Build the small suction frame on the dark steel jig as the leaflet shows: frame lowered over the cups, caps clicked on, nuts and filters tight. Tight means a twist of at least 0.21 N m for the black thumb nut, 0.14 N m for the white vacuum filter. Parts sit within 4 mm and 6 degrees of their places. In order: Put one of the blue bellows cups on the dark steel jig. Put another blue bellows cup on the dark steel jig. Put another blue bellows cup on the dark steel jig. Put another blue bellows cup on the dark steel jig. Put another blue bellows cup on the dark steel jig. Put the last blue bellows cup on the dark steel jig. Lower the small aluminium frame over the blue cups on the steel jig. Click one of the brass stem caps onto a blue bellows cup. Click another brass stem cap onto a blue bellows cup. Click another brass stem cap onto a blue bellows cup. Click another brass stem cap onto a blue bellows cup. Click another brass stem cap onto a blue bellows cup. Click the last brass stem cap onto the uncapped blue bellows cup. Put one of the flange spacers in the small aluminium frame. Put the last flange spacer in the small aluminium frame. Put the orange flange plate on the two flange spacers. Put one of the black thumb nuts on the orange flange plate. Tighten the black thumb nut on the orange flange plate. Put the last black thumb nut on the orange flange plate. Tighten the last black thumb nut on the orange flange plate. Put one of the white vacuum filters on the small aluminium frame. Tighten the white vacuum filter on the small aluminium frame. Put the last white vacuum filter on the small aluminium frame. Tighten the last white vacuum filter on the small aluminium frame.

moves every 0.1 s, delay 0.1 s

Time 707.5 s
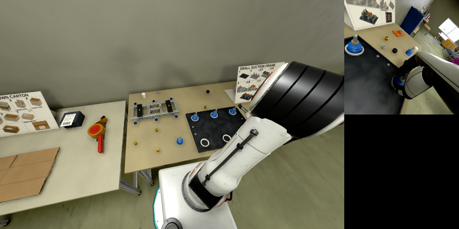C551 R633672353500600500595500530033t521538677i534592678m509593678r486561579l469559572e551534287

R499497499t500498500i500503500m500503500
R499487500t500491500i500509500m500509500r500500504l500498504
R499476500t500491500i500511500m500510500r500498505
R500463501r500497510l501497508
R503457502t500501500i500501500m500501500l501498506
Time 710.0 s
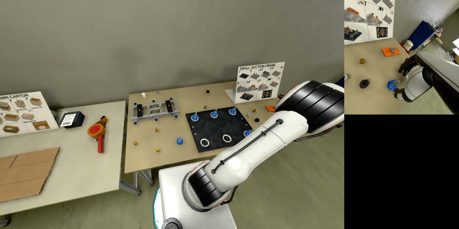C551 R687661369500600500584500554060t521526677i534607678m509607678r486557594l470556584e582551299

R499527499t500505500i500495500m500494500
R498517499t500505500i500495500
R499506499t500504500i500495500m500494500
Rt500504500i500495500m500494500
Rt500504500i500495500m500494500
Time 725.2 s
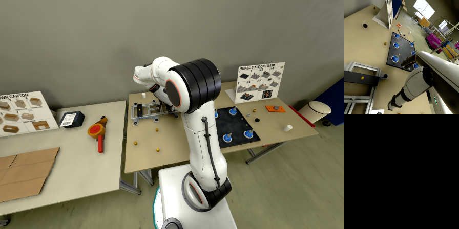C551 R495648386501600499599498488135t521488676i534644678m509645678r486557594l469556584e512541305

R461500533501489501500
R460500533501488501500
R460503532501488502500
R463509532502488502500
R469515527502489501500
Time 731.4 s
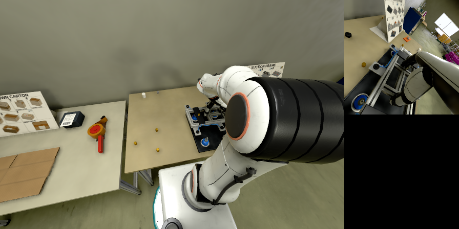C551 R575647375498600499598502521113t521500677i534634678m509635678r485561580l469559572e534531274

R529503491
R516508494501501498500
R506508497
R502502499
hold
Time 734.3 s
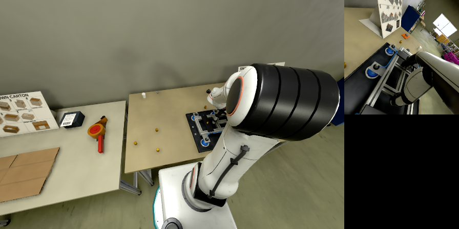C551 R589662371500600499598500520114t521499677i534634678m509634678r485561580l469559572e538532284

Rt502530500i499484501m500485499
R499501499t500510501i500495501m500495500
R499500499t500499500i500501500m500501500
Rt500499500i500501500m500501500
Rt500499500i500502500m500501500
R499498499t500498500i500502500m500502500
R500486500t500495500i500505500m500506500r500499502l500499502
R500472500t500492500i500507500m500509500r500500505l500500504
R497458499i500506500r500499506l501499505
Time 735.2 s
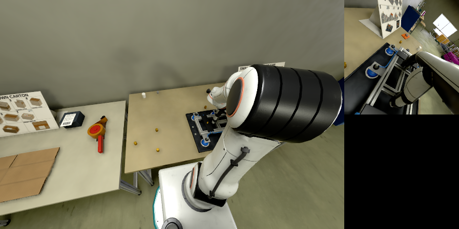C551 R589659371501600499598500520126t521493677i534641678m509641678r485560581l468559573e536531279

R491453497t500504500i500495500m500496500r500497512l502497510
R475464489t500511500i500487500m500488500
R458480481t500511500i500488500m500488500
R449491477t500510500i500489500m500488500
R448496476t500511500i500488500m500488500
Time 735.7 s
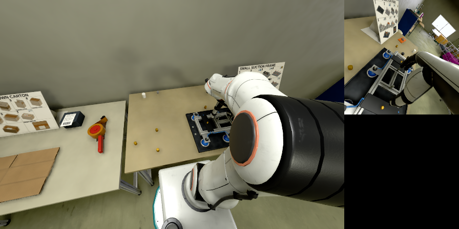C551 R576641365502600500598498520111t521501677i534632678m509634678r486557594l470556584e533531260

R447500476t500511500i500488500m500488500
R447502478t500510500i500488500m500488500
R448501479t500509500i500488500m500488500
R449500478498499503500t500509500i500488500m500488500
R449500477t500509500i500488500m500488500
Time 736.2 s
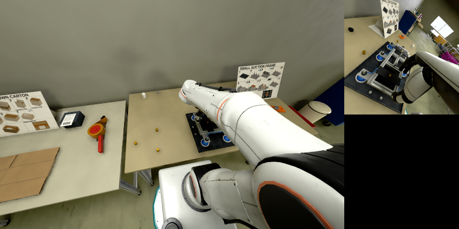C551 R548640353503600501598497520075t521516677i534612678m509614678r486557594l470556584e540533250

R449501478t500509500i500488500m500488500
R449501478t500510500i500488500m500488500
R448501478t500510500i500495500m500489500
R448502478t500511500i500495500m500495500
R449505479t500501500i500498500m500499500
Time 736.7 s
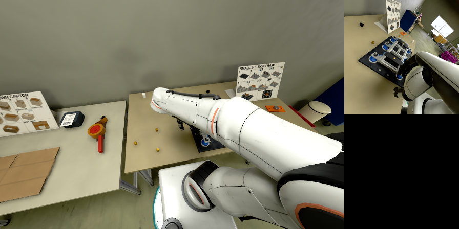C551 R522640342502600501598498521045t521530677i534596678m509596678r486557594l470556584e546533255

R451510480499499502500t501509498i499493499m500495499r500500498l500500499
R452515481t500503500i500499500m500498500r501500500l500500501
R452520480t500506499i500498499m500498499l501500500
R455524480t501513497i499495499m499495498r500500497l501500498
R460530482t500501500i500501500m500501500r499500500l501500500
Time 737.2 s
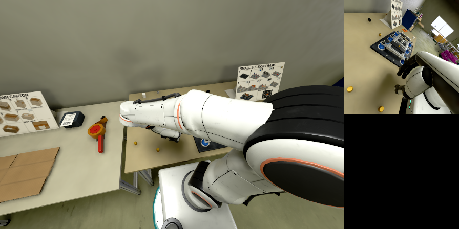C551 R495646330503600501598497521032t522538676i534592678m509592678r486557593l470556585e537531268

R465535485t500505499i500499500m500498500r499500499l500500499
R473532490t499494502i501505501m500504502r500500502l500500502
R482525493
R491513497
R498504499m500501500
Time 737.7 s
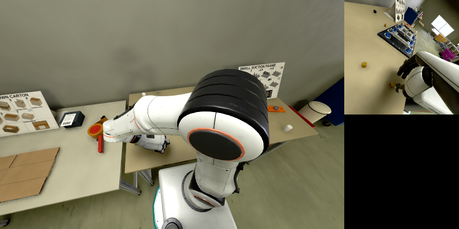C551 R478662323502600501598498521030t521541676i534592678m509592678r486557593l470556585e518532278

hold
hold
R501500500500500501500
hold
R502504501
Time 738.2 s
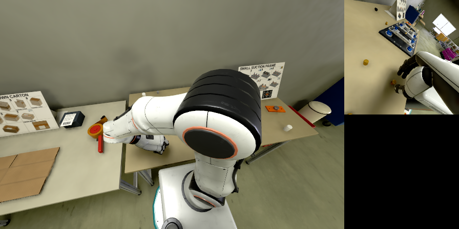C551 R477663323500600500598500522032t521540677i534593678m509593678r486557594l470556585e517533278

R502513502
R503522502
R503526501
R502523500t500506500i500495500m500495500
R502514501
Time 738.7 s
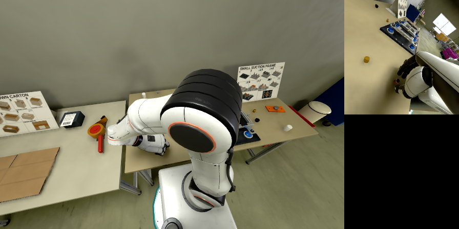C551 R478674324501600500598499521032t521540677i534593678m509593678r486557594l470556585e510535282

R502506501i500495500m500495500
Rt500504500i500495500m500495500
Rt500504500i500495500m500495500
Rt500504500i500495500m500495500
Rt500505500i500495500m500495500
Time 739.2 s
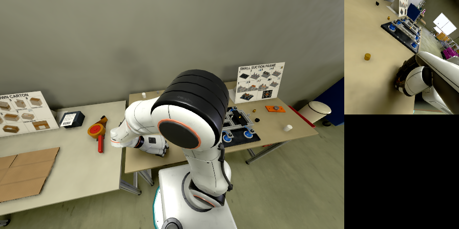C551 R478676324500600500598500522016t521548677i534585678m509585678r486557594l470556585e509535282

Rt500505500i500495500m500495500
Rt500500499i500494500m500499500
Rt500504498i499498499m500497498
Rt501510497i499497498m500495497r500500497l500500497
Rt501516496i498496498m500493497r500500496l501500496
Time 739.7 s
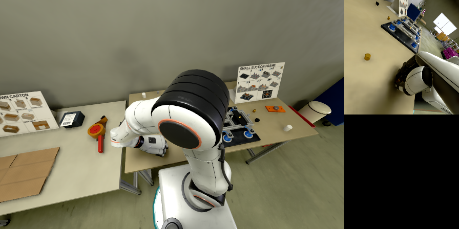C551 R478676324500600500598500522010t521549677i534579679m509581678r486557594l470556585e509535282

Rt501512497i499496499m500495498r500500496
Rt500510497i499495498r500500496l501501496
Rr500500496
R502500500r500501496l501501497
Rr500501496l500501497
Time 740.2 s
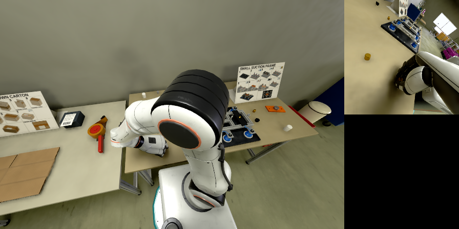C551 R478676324500600500598500522008t522552676i534580678m509581678r486557587l470557579e509535282

hold
R501498500r499501496l500501497
R503491500500501500500
R508483501500504500500t499510497r500501497l500501497
R523480504500507500500
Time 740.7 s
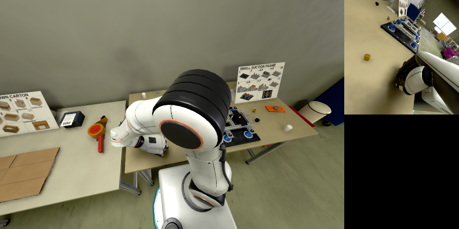C551 R479674324500600500598500520008t522552676i534580678m509581678r486558582l469558574e513534281

R537481507500510500500r500502498l500501498
R545483507500512500500t500512496i499494498m500493497
R548485507500512499500t500513496i498494498r499502499
R548486508500511499500t500514496i498493498m499492497
R548486508501511499500
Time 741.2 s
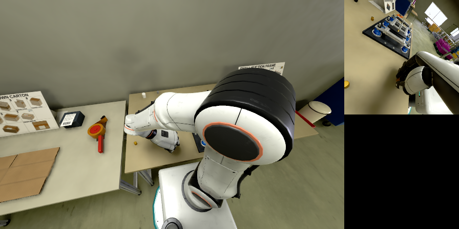C551 R500664328499600499600501501007t522552676i534580678m509581678r486561579l469560572e530531274

R549486508501512498500
R549487508500512498500
R549487508500512498500
R549487508501512498500
R549488508501511497500
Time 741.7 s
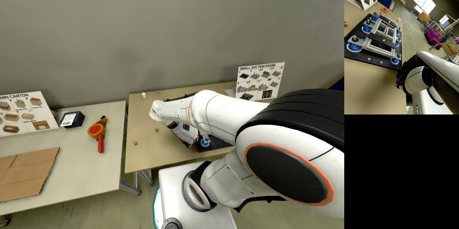C551 R526657332497600499598502479007t522552676i534580678m508580678r486561579l469560572e538531263

R549488507500511497500
R548489508500512497500
R547492508501512497500
R535500506501510497500
R522506504500507497500
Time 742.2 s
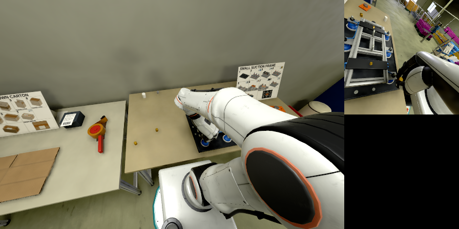C551 R551652336498600500591502458007t522552676i534580678m508580678r486561579l469560572e535531261

R510506502500504498500
hold
R500500500t499513496
Rt498509497i499495498m500495497
R500500500500500499500
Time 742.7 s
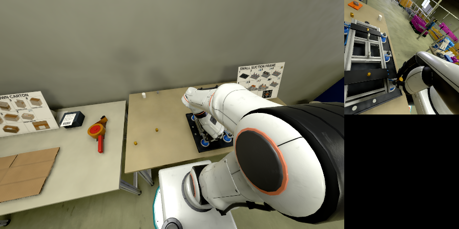C551 R555654337499600500589501454007t522552676i534580678m508580678r486561579l469560572e535531264

hold
Ri499496499m500495498
R501502501
R501505501
R500509500
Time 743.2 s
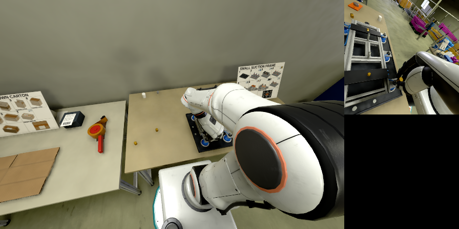C551 R555655337500600500589500454008t521552676i534580678m508581678r486561579l469560572e535531265

R500508499
hold
Rt500511497i499495498m500494497
R501500500
Ri499494498
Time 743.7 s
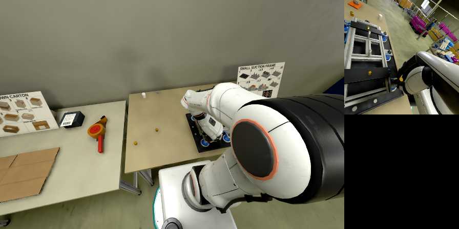C551 R555657337500600500589500454007t521552676i534580678m509581678r486561579l469560572e535531267

R500502500t500512496i499495498
R500505500
R501507500
R501508500
R501507500
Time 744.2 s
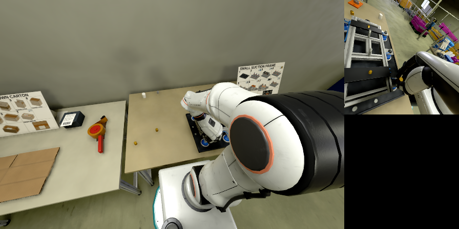C551 R555660337500600500589500454007t521552676i534580677m509580678r486561579l469560572e534531269

Rt500514496i499494499m500494498
hold
Ri499495498
hold
R501501500t500507498i499498499m500497499
R501498500t500500499i500500501m500499500
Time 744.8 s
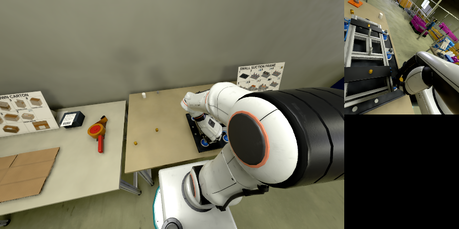C551 R555660337500600500589500454007t521551676i534579677m509580678r486561579l469560572e534531269

R501497500t500499500i500501501m500501500
Rt500499500i500501500m500502500
R500493500500499500500t500499500i500502500m500503500
R499482500500498500500t500498500i500503500m500503500
R489478500500495500500t500496500i500506500m500504500r500499501l500499501
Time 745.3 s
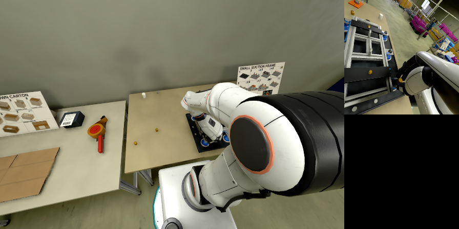C551 R555656337500600500589500455014t521548677i534582678m509584678r486561579l469560572e535531265

R471484500500489500500t500491500i500511500m500509500r500498506l501498505
R457492500500484500500t500493500m500508500r500498505l500498504
R451498500500483500500r500498509l501498507
R449502500499484501500t501499500m500502500
R448503500499484502500r500500505l501500504
